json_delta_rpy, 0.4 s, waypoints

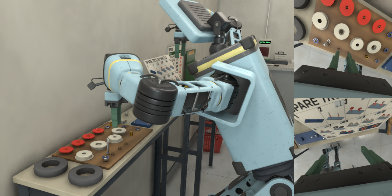R 365 -300 285, 0 0 -100, 0 -100 0, 110. L 406 351 94, 0 -1 -100, 20 -98 1, 24. Base. Camera -41 1190 421, 36 -90 -24, -93 -38 2

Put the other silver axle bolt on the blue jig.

{"right": {"position": {"x": -0.1, "y": -0.1, "z": 0.0}}, "left": {"position": {"x": -3.0, "y": 66.3, "z": -10.6}, "rotation": {"roll": 0.3, "pitch": -0.1, "yaw": 7.8}}, "base": {"forward": -0.1, "left": 0.1, "turn_left": 0.0}}
